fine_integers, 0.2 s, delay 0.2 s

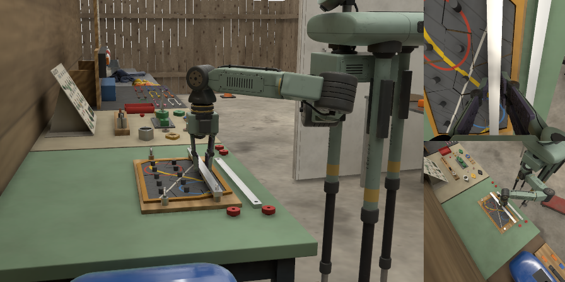R 628 119 50, 1 0 -100, -100 0 -1, 22. Base. Camera 864 1447 428, -19 -96 -22, -98 19 0
62795,11921,4975,-22203,22183,-69,2153,0,0,0

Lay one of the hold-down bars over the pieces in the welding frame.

63116,11714,4819,-22240,22137,21,16,2,9,3
